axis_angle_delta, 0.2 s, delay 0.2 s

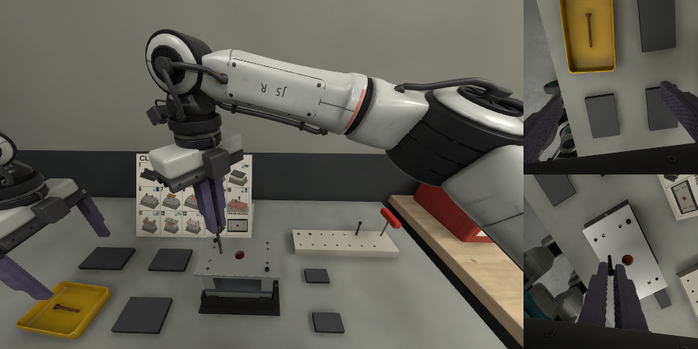R 403 86 272, 0 -1 -100, 77 -64 0, 9. L 395 397 177, 0 0 -100, 100 -4 0, 128. Base. Camera 160 -1 527, 86 -1 -51, -1 -100 0

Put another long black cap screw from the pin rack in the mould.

right position: -1.5 3.2 -1.8; rotation: 0.02 0.00 1.00 15.5; gripper: 0.0
left position: 0.0 0.0 0.0; rotation: -0.95 -0.31 -0.01 0.1
base: 0.0 0.0 0.0
